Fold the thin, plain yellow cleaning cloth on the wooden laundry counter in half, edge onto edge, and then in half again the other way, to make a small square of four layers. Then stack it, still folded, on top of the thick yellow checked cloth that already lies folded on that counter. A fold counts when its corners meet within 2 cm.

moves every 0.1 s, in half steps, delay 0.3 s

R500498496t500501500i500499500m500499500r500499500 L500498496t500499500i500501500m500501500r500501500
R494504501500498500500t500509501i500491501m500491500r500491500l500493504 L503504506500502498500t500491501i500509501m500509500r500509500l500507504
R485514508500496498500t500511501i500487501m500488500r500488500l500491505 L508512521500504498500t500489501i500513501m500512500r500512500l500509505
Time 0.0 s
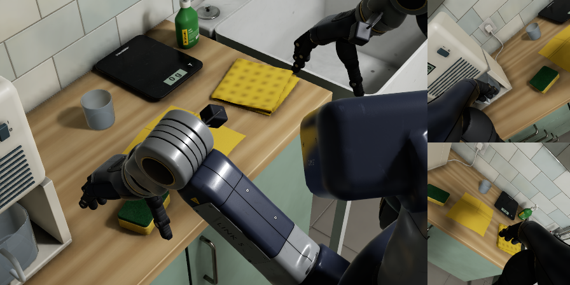C545 R541664448500600500422500563096t515488623i521606624m504606625r487607622l472604602e616667418 L465673385500600500578500438096t515512623i521394624m504394625r487393622l472396602e537672345

R474526515498494498500t500515501i500486501m500488500r500488500l501491504 L510520535500506496500t500485501i500514501m500512500r500512500l500509504
R468534519496492498500t500513500i500488500m500488500r500488500l501490504 L513526546501510494500t500487500i500512500m500512500r500512500l501510504
R461540524498492498500t500513500i500488500m500488500r500488500l500492503 L516530556501512492500t500487500i500512500m500512500r500512500l501508503
R457544525498490498500t500513500i500489500m500488500r500488500l500490502 L519534563503512492500t500487500i500511500m500512500r500512500l500510502
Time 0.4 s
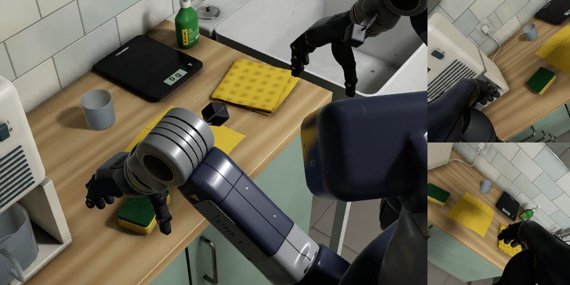C545 R539667450501600499421501561084t515497624i521595625m504597625r487597622l472597606e614667419 L467675388501600500577499436084t515503624i521405625m504403625r488403622l472403606e537672345

R455546527498488496500t500506500i500495500m500489500r500489500l500494501e472514519 L521536565503512492500t500494500i500505500m500511500r500511500e496498504
R453548529498488496500t500504500i500495500m500495500r500495500l500496500e470510521 L521536565501512492500t500496500i500505500m500505500r500505500l500508500
R453546529496488498500t500503500m500496500r500496500l500497500 L521534565503512492500t500497500m500504500r500504500l500503499
R453546529496488498500m500499500l500495500 L521536565503514492500m500501500l500503500
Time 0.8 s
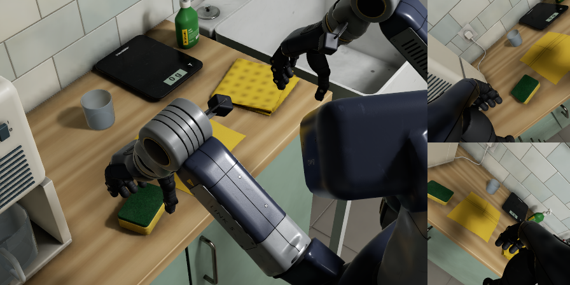C545 R530676456503600497416505555054t515513624i521581626m504583625r488583622l473586610e609671423 L470682402507600500571495429054t515487624i521419626m504417625r488417622l473414610e535673346

R453548529498490496500t501515498i500492499m500495499r500499500 L521536567503514490500t501485498i500508499m500505499
R455548527498490496500t500504500i500497500m500498500 L519536566503512490500t500496500i500503500m500502500l500501500
R455548527498488498500t500498500i500501500m500499500 L519536564501512492500t500502500i500499500m499500500e474490515
R453548529498488498500m500502501 L521536565501512492500t499507501m500498501e472486517
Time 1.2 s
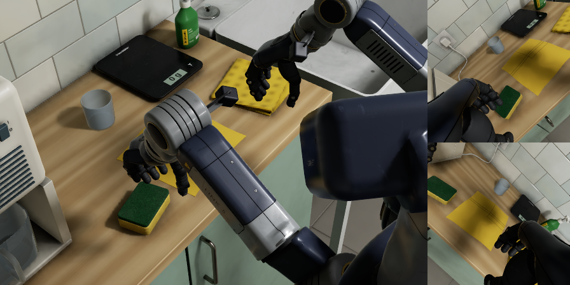C545 R519687463507600494412509547046t515516624i521577626m504578625r488577622l473581610e601674428 L475690417513599499562491422046t515484624i521423626m504422625r488422622l472420609e533673348

R455548527498490498500m500501500 L521536565503512492500m500499500
R459552526498492498500m500501500e460508514 L517538564503514492500
R463556522500494498500e467510508 L512546558503510494500
R470558517e474520501 L505556545
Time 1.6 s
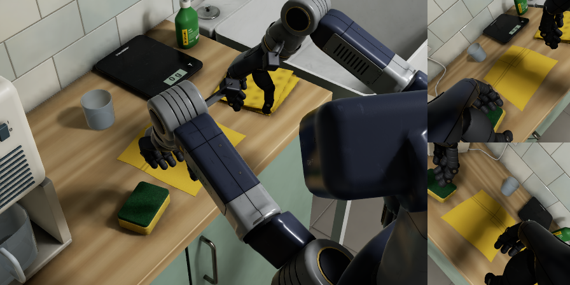C545 R509699470510599492409513538044t515518624i521576625m504576626r488577622l472579610e591676432 L480699433520598497554487417044t515482624i521424625m504423626r488423622l472421609e526671351

R481554512e480524498 L499558530502500498500
R487548507e487524494 L494554517
R492540503e491518495 L493544507
R494530501 L494534501
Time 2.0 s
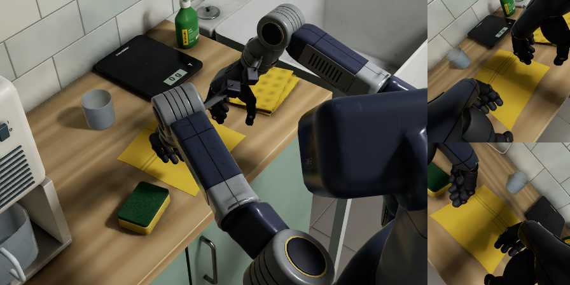C545 R502712475512599492407514535045t515517624i521577625m504577625r488577622l472579610e584679434 L482710445523597496548485414045t515483625i521423625m504423625r488423622l472421609e518670355

R498516500 L496522500
R500506498
R500500498500500500500
hold
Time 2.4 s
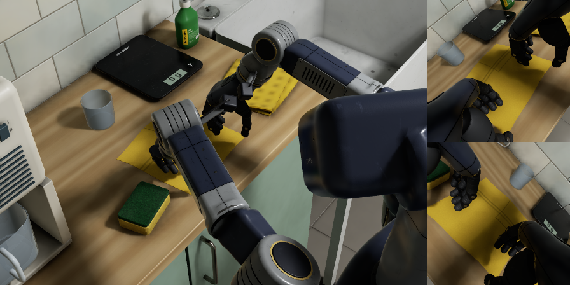C545 R500720476512599492407514535045t515517624i521577625m504577625r488577622l472579610e582683433 L481720447524597497548485414045t515483625i521423625m504423625r488423622l472421609e514674355

hold
hold
L498498496
R500494496 L499496494
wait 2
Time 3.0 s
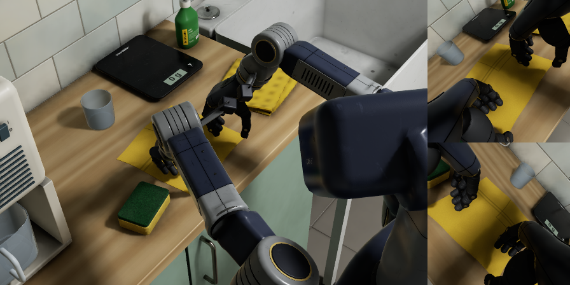C545 R500721476512599492407514535045t515517624i521577625m504577625r488577622l472579610e582684432 L481720447524597497549486414045t515483625i521423625m504423625r488423622l472421609e513674355

R502498496
hold
R500500496 L500500496
R498510498 L498508498
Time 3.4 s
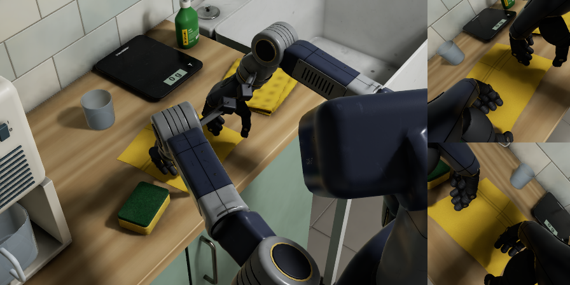C545 R500720476512599492407514535045t515517624i521577625m504577625r488577622l472579610e582683433 L481720447524597497549486414045t515483625i521423625m504423625r488423622l472421609e514674355

R498520500 L496514500
R498522500 L494512499
R498518498 L498506500
R498512498 L500502500
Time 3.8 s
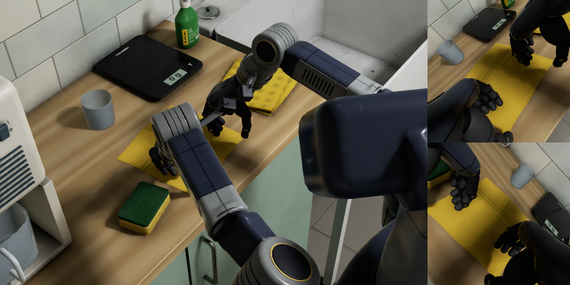C545 R500721476512599492407514535045t515517624i521577625m504577625r488577622l472579610e582684432 L481721447524597497549486414045t515483625i521423625m504423625r488423622l472421609e513675355

R500508498 L498500498
hold
L500502498
R500504498 L500502498
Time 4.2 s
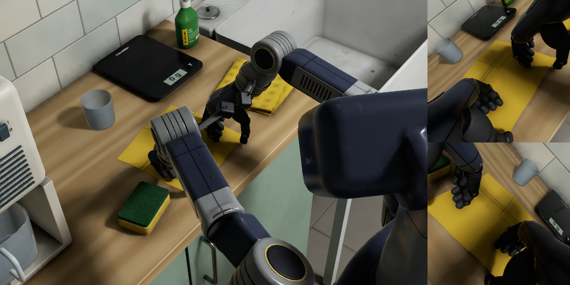C545 R499725477512599492407514535045t515517624i521576625m504576625r488577622l472579610e581686431 L480723448524597497549486414045t515483625i521423625m504423625r488423622l472421609e512675355

Rm500502501
R502504496i500502500
Rm500503501
Ri500503500
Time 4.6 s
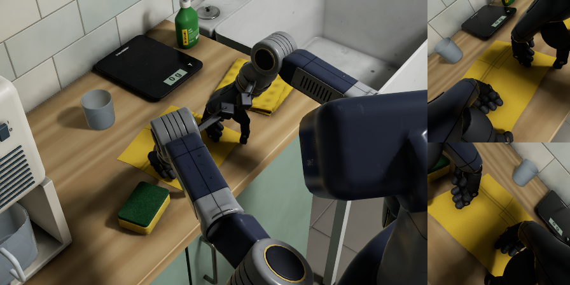C545 R499725477511599493407513535044t515517624i521575625m504575625r488577622l472579610e581686431 L480723448524597497549486414045t515483625i521423625m504423625r488423622l472421609e511675355

Rm500503501
L500500498
Ri500502501
Ri500502501m500503502 L500502496
L500502496
L500502498
R500504498i500503500m500504501
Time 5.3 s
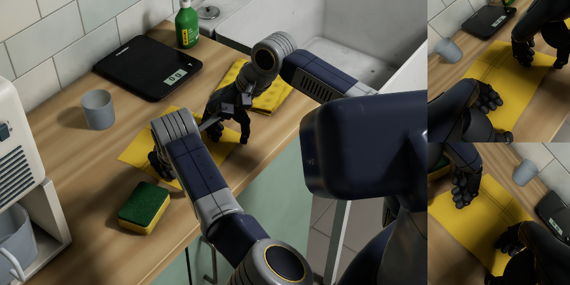C545 R499725477511599493407513535045t515517624i521576625m504576625r488577622l472579610e581686431 L480724448524597497549486414045t515483625i521423625m504423625r488423622l472421609e511675355

hold
L500500498
hold
hold
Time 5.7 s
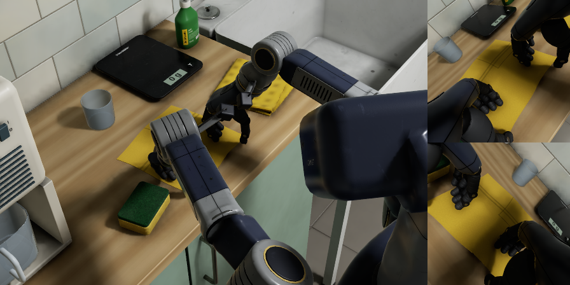C545 R499725477511599493407513535045t515517624i521577626m504576625r488577622l472579610e581686431 L480724448524597497549486414045t515483625i521423625m504423625r488423622l472421609e511676355

hold
Rm500505501
R500502496 L500500496
Ri500502500 L500502496
R500504496m499504501 L500502498
Ri500501500
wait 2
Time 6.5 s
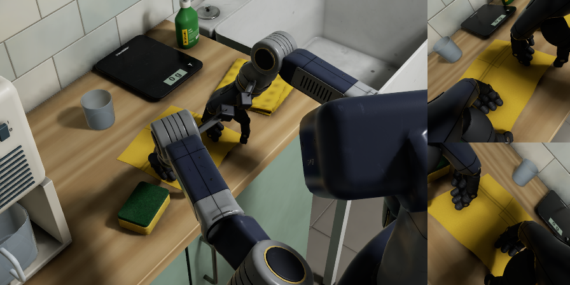C545 R499725477511599492407513535046t515517624i521578625m504577625r488577622l472579610e581686431 L480725448524597497549486414045t515483625i521423625m504424625r488423622l472421609e512676355

R502504496i501500500 L500502496m500499501
R507504493 L505502492
R515504488 L511502487
R525504479 L520504482m500499500
R531506473i499499500m501500501 L529504477
R540506468m501499501 L535504472
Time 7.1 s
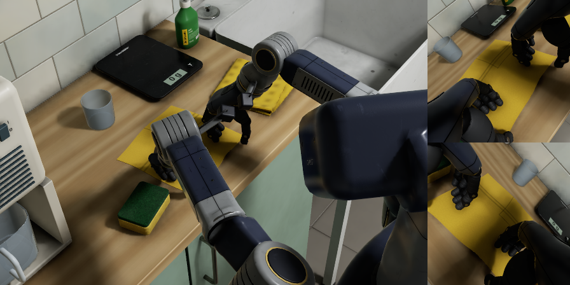C545 R500725476511599493407513535047t515517624i521578625m503579625r488577622l472579610e582687431 L480725447523597498549486414045t515483625i521423625m504423625r488423622l472421609e512676354

R546506463m501498501 L538504470
R547506461m501498501 L538504468
R544504463m501498501 L538504468
R540506468m500498501 L533506473
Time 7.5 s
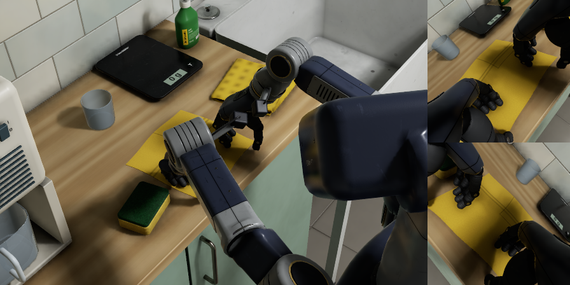C545 R507725471511599493407512535047t515517624i521577625m504580625r488577622l472579610e588689427 L486725443523597498549487414045t515483625i521423625m504423625r488423622l472421609e519679351

R533506473m500498501 L529506477
R525506479 L522506480
R518506484 L516506486m500500501
R511506489
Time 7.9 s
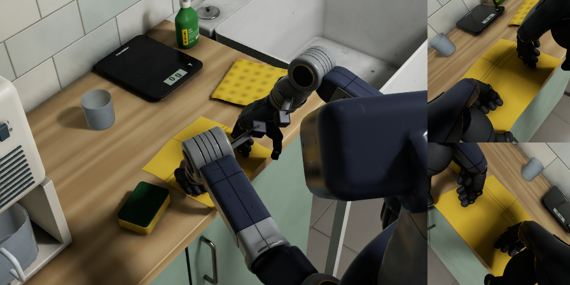C545 R515725464511599493407512535046t515517624i521577625m504577626r488577622l472579610e595694421 L493725437523597498549487414045t515483625i521423625m504423625r488422622l472421609e527683347

hold
Lm500499501
Rm500501501
R502504496498500500500 L503504494500500500500
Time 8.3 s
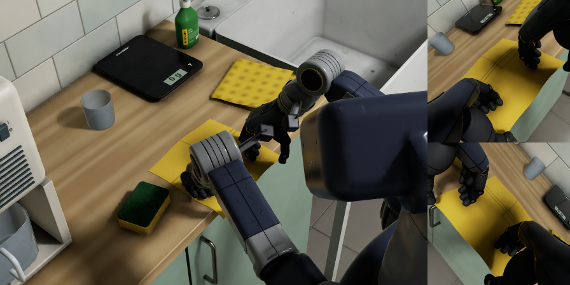C545 R518725462511599493407513535045t515517624i521577625m504576626r488577622l472579610e598695418 L495725436523597498549487414045t515483625i521423625m504424625r488423622l472421609e530684344

R504500496499504506500 L505500494506494503500r499500500
R506496497502508514500 L505496492511488505500
R510492497506512523500m499502500 L505490491519482510500
R512490497507514529500 L505486489523480513500
R514496498509514529500m500500499 L508488485525478513500r501500500
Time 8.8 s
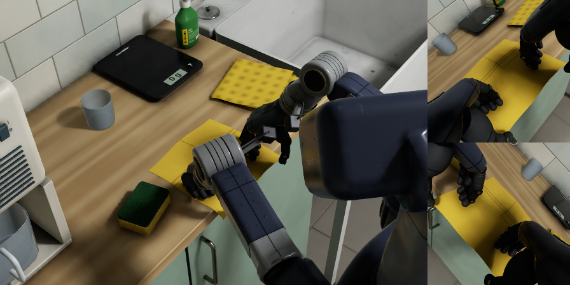C545 R518725462507600493408509537045t515517624i521577625m504576626r488577622l472579610e599696416 L496725435521598502552491415045t515483625i521423625m504423626r487423622l472421609e531686343

R514502500509514529500 L508492483525478513500m500501499
R514508500509514531500 L510500483525482515500
R514510502509514531500e465562418 L510508485524488519500e510544443
R510510499511512529500e443564417 L510514485526494521500
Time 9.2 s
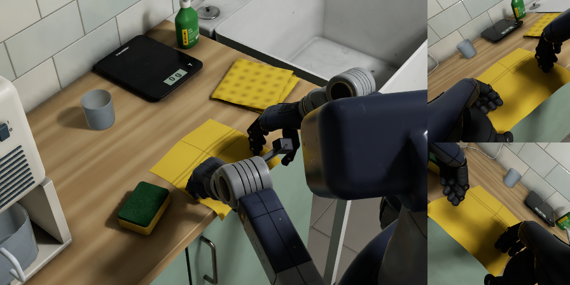C545 R520724462485599499412487546046t515517624i521577625m504577626r488577622l472579610e602705404 L497723434510597521564510424046t515483625i521423625m504422626r487423622l472421609e537693334

R508512499513510530500e434556422 L508518487526498523500e480558441
R508512499515504528500e419548429 L505518491525498525500e462562447
R506514499517502528500e412538440 L505520494525500527500e451558454
R502516496519500528500e421526449 L502522496525500525500e446550462
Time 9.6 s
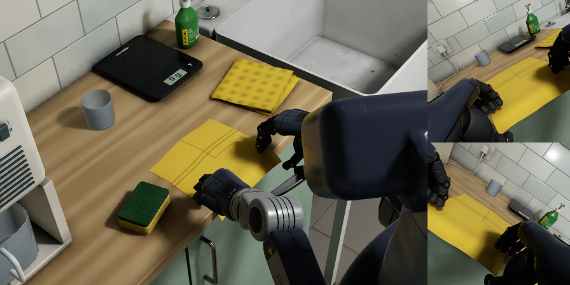C545 R522726463463592509423464553046t515517624i521577625m504577625r488577622l472579610e594719386 L498724432494591540567534433045t515483625i521423625m504423625r488423622l472421609e539703321

R502516498521500526500e436516461 L498522498525500525500e443542470
R500512500521500526500e449508472 L496518502525500525500e442532479
R498510502519500526500e464504482 L492516503524500523500
R491508507516500522500e481502494 L485510508522500519500
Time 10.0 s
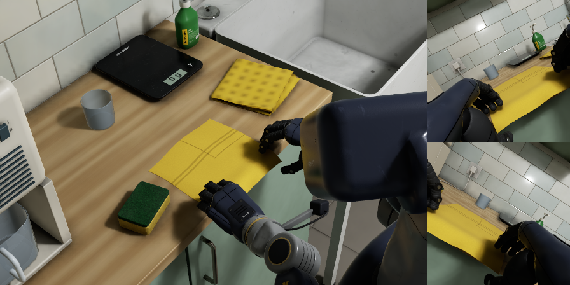C545 R522729464444580522434441547046t515517624i521577625m504577625r488577622l472579610e576727371 L498728431477579556558558443045t515483625i521423625m504423625r488423622l472421609e529716310

R485502510512500517500t500503500i500497500m500496500r500496500l500499500e494500503 L480502514518500516500t500496500i500503500m500503500r500503500l500504500
R489496507509500509500t500505500i500495500m500495500r500495500l500497500e500500504 L487496509511500509500t500495500i500505500m500505500r500505500l500505500
R498492500504500502500m500495500r500495500e498500502 L498492500t500495500i500505500l500505500
R502490496t500504500i500495500m500495500r500495500l500497500 L503490494t500495500i500505500m500505500r500505500l500505500
